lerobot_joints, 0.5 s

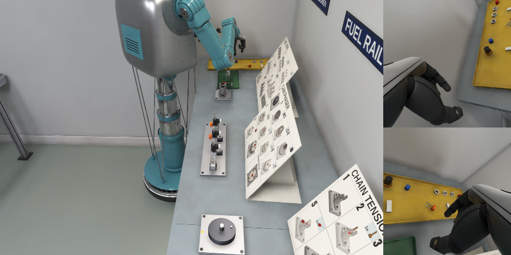R joints 22 17 -32 109 5 -86 35, 471 -142 1007, 0 0 -100, 100 0 0, 29, tips 15 16 125, 15 78 126, 6 43 74. L joints 6 12 -20 127 -1 -92 23, 400 169 1024, 1 0 -100, -100 1 -1, 22, tips 15 -21 124, 16 -72 125, 7 -44 74. Torso joints 472. Base. Camera -857 -1297 1704, 50 64 -58, 76 -65 -6
{"right_j1.pos": 22.0, "right_j2.pos": 16.9, "right_j3.pos": -32.0, "right_j4.pos": 108.8, "right_j5.pos": 4.8, "right_j6.pos": -85.5, "right_j7.pos": 35.2, "right_grip.pos": 31, "right_thumb_x.pos": 14.9, "right_thumb_y.pos": 16.1, "right_thumb_z.pos": 124.6, "right_index_x.pos": 15.2, "right_index_y.pos": 77.6, "right_index_z.pos": 125.6, "right_middle_x.pos": 6.4, "right_middle_y.pos": 43.3, "right_middle_z.pos": 74.0, "left_j1.pos": 5.6, "left_j2.pos": 12.2, "left_j3.pos": -19.7, "left_j4.pos": 127.3, "left_j5.pos": -0.8, "left_j6.pos": -91.6, "left_j7.pos": 22.7, "left_grip.pos": 23, "left_thumb_x.pos": 15.3, "left_thumb_y.pos": -21.3, "left_thumb_z.pos": 124.2, "left_index_x.pos": 15.6, "left_index_y.pos": -71.9, "left_index_z.pos": 124.8, "left_middle_x.pos": 6.6, "left_middle_y.pos": -43.9, "left_middle_z.pos": 73.7, "t1.pos": 471.8, "forward.pos": 0.0, "left.pos": 0.0, "turn_left.pos": 0.0}

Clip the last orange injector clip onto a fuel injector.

{"right_j1.pos": 25.8, "right_j2.pos": 15.7, "right_j3.pos": -28.2, "right_j4.pos": 100.1, "right_j5.pos": 11.3, "right_j6.pos": -79.0, "right_j7.pos": 32.8, "right_grip.pos": 31, "right_thumb_x.pos": 15.0, "right_thumb_y.pos": 16.3, "right_thumb_z.pos": 124.6, "right_index_x.pos": 15.3, "right_index_y.pos": 77.3, "right_index_z.pos": 125.6, "right_middle_x.pos": 6.4, "right_middle_y.pos": 43.3, "right_middle_z.pos": 74.1, "left_j1.pos": 5.7, "left_j2.pos": 12.2, "left_j3.pos": -19.7, "left_j4.pos": 127.2, "left_j5.pos": -0.8, "left_j6.pos": -91.6, "left_j7.pos": 22.6, "left_grip.pos": 23, "left_thumb_x.pos": 15.4, "left_thumb_y.pos": -21.0, "left_thumb_z.pos": 124.3, "left_index_x.pos": 15.7, "left_index_y.pos": -71.9, "left_index_z.pos": 124.8, "left_middle_x.pos": 6.6, "left_middle_y.pos": -43.3, "left_middle_z.pos": 73.0, "t1.pos": 471.8, "forward.pos": 0.0, "left.pos": 0.1, "turn_left.pos": 0.0}
